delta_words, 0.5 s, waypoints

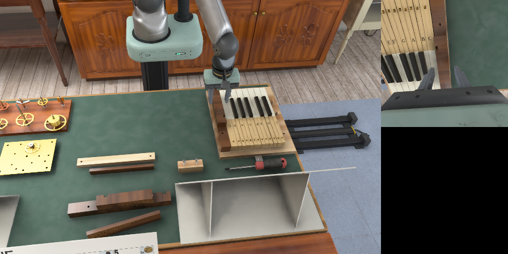R 116 784 790, 0 100 0, -99 0 -11, 46. Base. Camera 891, 2 76 65, 100 -2 0

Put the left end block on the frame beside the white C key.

R left 112 up 16 near 130 tipnear 2 cw 34 tipright 2 open 12
